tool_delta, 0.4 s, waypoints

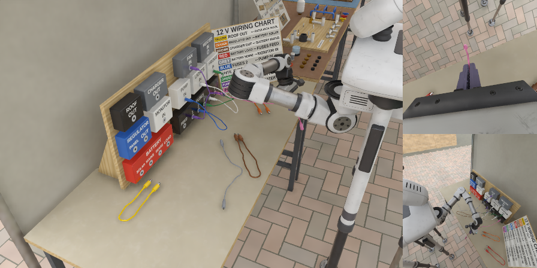R 368 936 1391, 25 95 -18, -61 0 -79, 3. Base. Camera 1051, -3 61 79, 100 4 0

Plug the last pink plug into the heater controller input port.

R490555488481504553497 B500500500
